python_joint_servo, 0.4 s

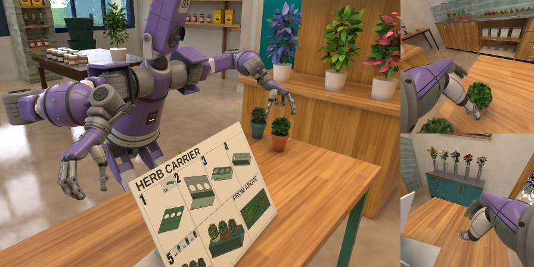R joints 128 86 -86 117 44 -96 118, 495 -493 201, 45 -9 -89, 7 -99 13, 39, tips 15 20 124, 21 74 125, 4 74 125, -13 75 121. L joints 101 98 -62 136 59 -74 102, 445 366 165, 30 -26 -92, -65 -76 0, 96, tips 15 10 124, 24 -103 125, 6 -104 126, -10 -40 66. Torso joints 358. Base. Camera 1073 -724 588, -65 64 -40, 70 71 1
right.servo_j([2.227, 1.494, -1.505, 2.050, 0.761, -1.681, 2.065])
right.gripper.move(0.039)
right.move_thumb(0.015, 0.020, 0.124)
right.move_index(0.021, 0.074, 0.125)
right.move_middle(0.004, 0.074, 0.125)
right.move_ring(-0.013, 0.075, 0.121)
left.servo_j([1.758, 1.703, -1.085, 2.377, 1.027, -1.285, 1.773])
left.gripper.move(0.096)
left.move_thumb(0.015, 0.010, 0.124)
left.move_index(0.024, -0.103, 0.125)
left.move_middle(0.006, -0.104, 0.126)
left.move_ring(-0.010, -0.040, 0.066)
torso.move(0.358)
base.move(0.000, 0.000, 0.000)

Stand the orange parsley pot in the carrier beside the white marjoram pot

right.move_thumb(0.016, 0.020, 0.125)
right.move_index(0.021, 0.075, 0.125)
right.move_middle(0.004, 0.073, 0.126)
left.servo_j([1.632, 1.618, -1.190, 2.367, 0.796, -1.216, 1.924])
left.move_ring(-0.010, -0.040, 0.065)
